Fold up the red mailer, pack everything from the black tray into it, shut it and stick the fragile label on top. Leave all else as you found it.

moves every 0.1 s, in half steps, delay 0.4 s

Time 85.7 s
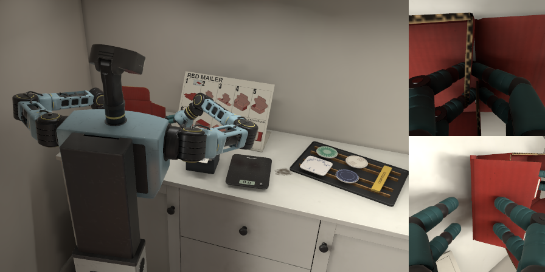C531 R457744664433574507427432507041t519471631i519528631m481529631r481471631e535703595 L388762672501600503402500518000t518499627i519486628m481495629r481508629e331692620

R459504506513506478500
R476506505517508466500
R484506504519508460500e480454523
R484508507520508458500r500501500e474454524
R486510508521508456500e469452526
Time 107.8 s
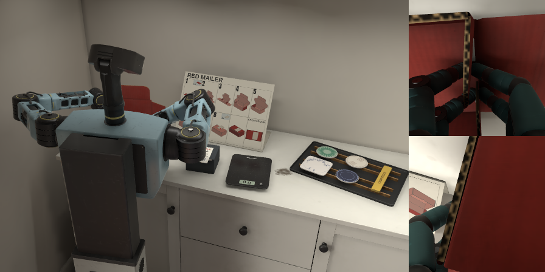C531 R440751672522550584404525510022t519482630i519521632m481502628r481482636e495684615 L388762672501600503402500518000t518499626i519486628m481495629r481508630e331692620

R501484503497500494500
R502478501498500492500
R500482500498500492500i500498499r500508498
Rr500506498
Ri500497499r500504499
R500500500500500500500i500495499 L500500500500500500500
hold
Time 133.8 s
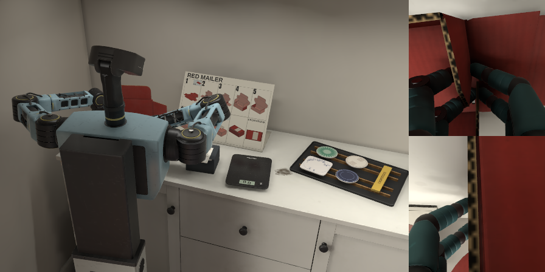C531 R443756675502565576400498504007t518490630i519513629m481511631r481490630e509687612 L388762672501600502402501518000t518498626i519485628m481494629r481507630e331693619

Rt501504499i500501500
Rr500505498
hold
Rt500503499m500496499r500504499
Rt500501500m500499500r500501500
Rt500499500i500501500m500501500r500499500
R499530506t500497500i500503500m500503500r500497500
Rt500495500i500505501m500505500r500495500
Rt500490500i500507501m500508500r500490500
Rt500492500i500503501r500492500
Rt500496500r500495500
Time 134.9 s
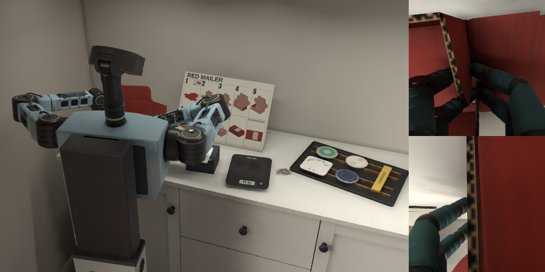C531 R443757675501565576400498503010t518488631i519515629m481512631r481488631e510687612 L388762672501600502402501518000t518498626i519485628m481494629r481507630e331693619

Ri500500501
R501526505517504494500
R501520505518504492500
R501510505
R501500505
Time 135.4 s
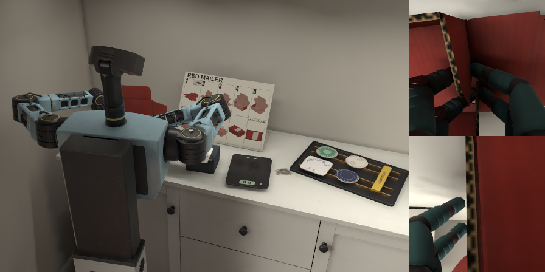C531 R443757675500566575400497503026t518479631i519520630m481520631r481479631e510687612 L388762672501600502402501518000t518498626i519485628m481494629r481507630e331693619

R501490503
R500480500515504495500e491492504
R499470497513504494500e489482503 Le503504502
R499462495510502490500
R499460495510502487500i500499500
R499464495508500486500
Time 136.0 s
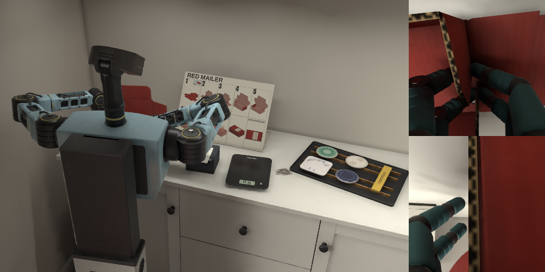C531 R443756675502564577400499503026t518479631i519521631m481521631r481479631e510687612 L388762672501600502402501518000t518498626i519485628m481494629r481507629e331693619

R498476496
R498488499i500498499
hold
hold
Ri500497499
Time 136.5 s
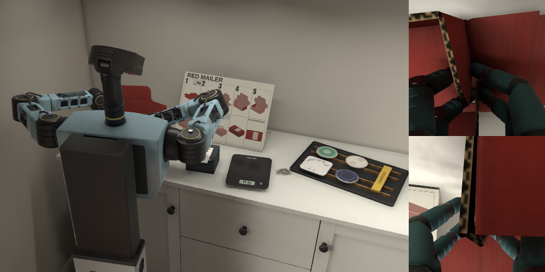C531 R443749674507558581400506504027t518479631i519522632m481521631r481479631e508683613 L388762672502600502402501518000t518498626i519485628m481494629r481507629e331693619

hold
hold
Ri500496499
L499520497502502501500
L500518496511502502500
L500516496515500502500
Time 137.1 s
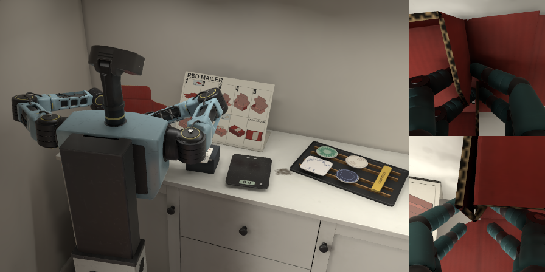C531 R443747674508557582400508504027t518479631i519522631m481521631r481479631e507682613 L388762672502600502402501518000t518498626i519485628m481494629r481507629e331693619

L500516496512500500500t500499500
Ri500496499 L498516496t501499499
Lt501497499
Lt501494497
Ri500495500 Lt501491496
Lt501489494
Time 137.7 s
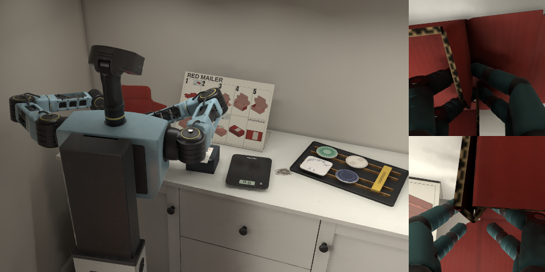C531 R443747674508557582400508504027t518479631i519522631m481521631r481479631e507682613 L388762672502600508402500518000t518500627i519486627m481495629r481507630e329693618

L497512498t500487493
Ri500495499 L497504498
L497500498
L498500496
hold
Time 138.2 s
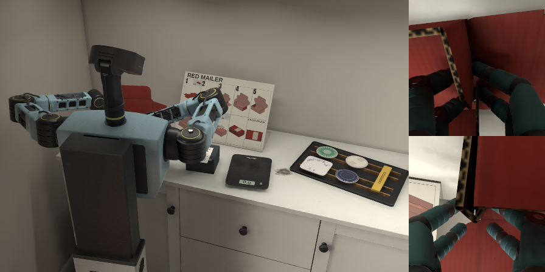C531 R443747674508557582400508504026t518479631i519521632m481521631r481479631e507682613 L388762672502600508402501518000t519500627i519486627m481494629r481507630e328693617

hold
Ri500497499
hold
hold
hold
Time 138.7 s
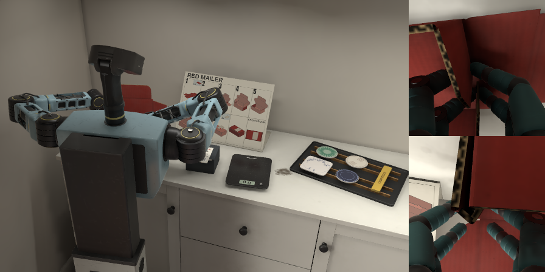C531 R442747674508557582400508504025t518479631i519520631m481521631r481479631e507682613 L387761672502600509402500518000t519498627i519485628m481494629r481507630e328693617

Rt500506500i500499500m500495500r500505500
hold
Rt500506500m500495500r500505500
Rt500506500i500499500m500495500r500505500
Rt500506500m500495500r500505500
Rt500501500m500495500r500505500
R499500497504500493500t500500499m500495500r500505500 Lt499499499
R497502498509498480500m500495500r500505500 Lt499498498
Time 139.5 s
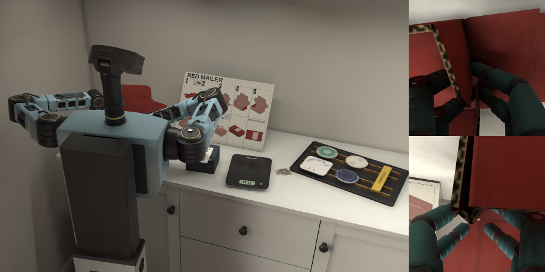C531 R443747674508557582400508504020t518485631i519521631m481516631r481483631e507682613 L387761672502600509402500518000t519498627i519485628m481494629r481507630e328693617

R495504497510498467500m500495500r500505500 Lt498496496
R492506498508498458500m500495500r500505500 Lt499492494i500514494
R493504496505500464500t500503499i500495499m500497499r500503499 Lt499489493
R495504497t500508497i500486496m500490495r500510495 Lt499486492
R499502497t500514494i500479491m500482489r500518489
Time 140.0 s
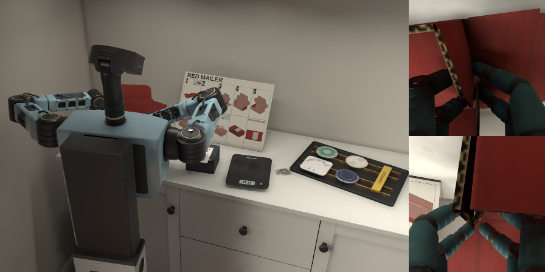C531 R443747674510555583401511504019t518486631i519521632m481509631r481490631e506682613 L387761672502600509402500518000t519501627i519487628m481494629r481507630e328693617

R501502498500500496500t500510496i500484494m500486492r500514492
Rt500505498i500495498m500491496r500509496
Rt500504499i500497499
hold
Rt500506498i500494498m500489495r500511495
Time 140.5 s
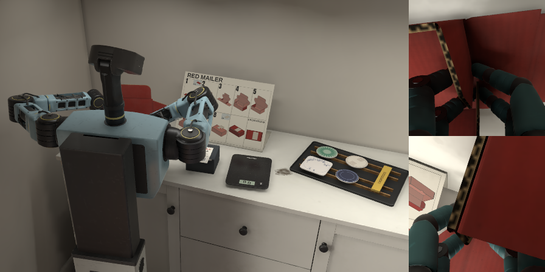C531 R442748674520549585405531504007t518490630i519514630m481505630r481494630e498682614 L387761672502600509402500518000t518499626i519486628m481494629r481507630e328693617

Rt500507497i500491497m500487493r500513493
Rt500509495i500488495m500484491r500516491
R501504498t500510495i500486494m500482490r500518490
R501510498t500512495i500484493m500480489r500520489
R501514498t500511495
R501516498
R501520498
R501522498
R501526498i500484493
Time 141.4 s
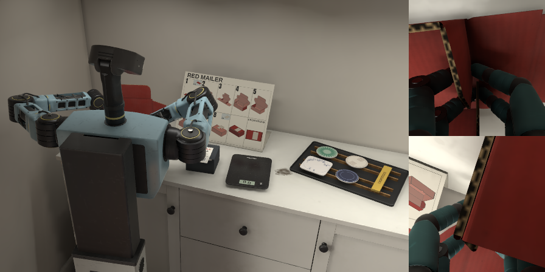C531 R442749674520549585405532504005t518492629i519513629m481505630r481494630e498682615 L387761672502600509402500518000t518499626i519486628m481494629r481507630e328693617

R501528498
R503530499
R503530499
hold
hold
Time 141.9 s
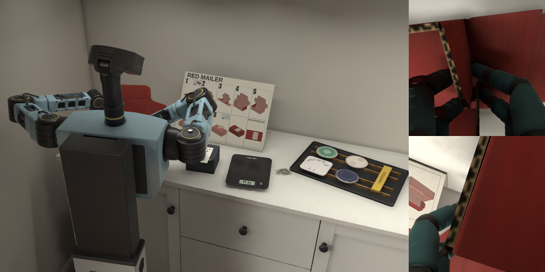C531 R442749674520548585405532505005t518491630i519512629m481505630r481494630e497683615 L387761671502600509402500518000t518499626i519485628m481494629r481507630e328693617

R502522497494500503500
R501514494493500505500e500498500
R501506494492500509500
R504502493494502510500 L504502500
R517500487 L515502495
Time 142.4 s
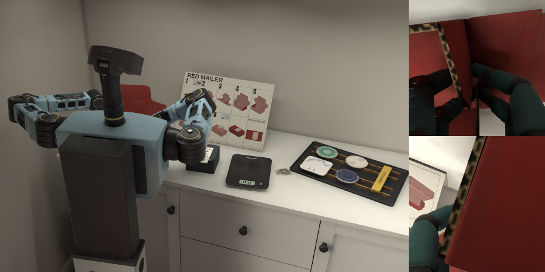C531 R441749674520546586405532505005t518490630i519511629m481504630r481494630e497683615 L387761671502600509402500518000t518499626i519485628m481494629r481507630e328693617

R531500479496504507500 L529502489502502501500
R548502470498504503500 L546502480502504501500
R560502465 L558502476499506502500
R565502464500506500500 L566502474499506502500
R567502465t500511495i500483492 L569500473500506500500
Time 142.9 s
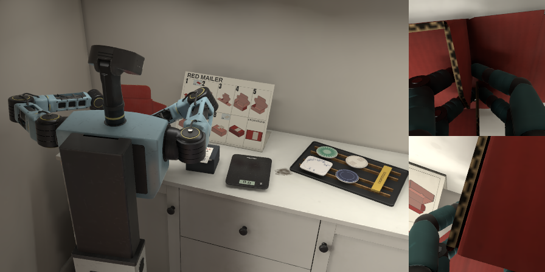C531 R442749674519549585404528505005t518490630i519511629m481504630r481494630e498682614 L388761671502600509402500518000t518499626i519486628m481494629r481507630e328693617

R567502465500506500500e547486486 L567500472
R567502465498506499500 L565500471500506500500
R567500465498506499500 L567500472500506500500
R566500466498506499500 L567500472500506500500
R560500468500506500500 L561502475
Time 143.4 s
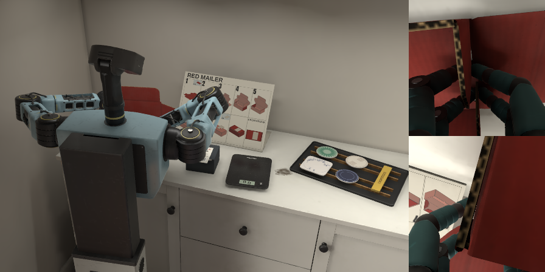C531 R453749667520550584404526508005t518491629i519512629m481504630r481494630e508681612 L399761667501600509402499522000t517499626i519485628m481494629r481507630e333694621

R553500473500506500500 L550504481500504500500
R536500482 L533504487
R520500489
hold
hold
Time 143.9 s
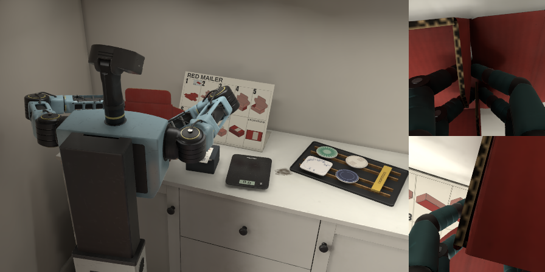C531 R465749661523550583404526511005t519491629i519512629m481504630r481494630e517678609 L411761662502600509403499525000t517498626i519485628m481495629r481507630e340695625

hold
Rt500510495i500482491
Rt500508497i500486494m500485492r500516492
Rt500503499i500495498m500495498r500505498
Rt500499500i500501500m500501500r500499500
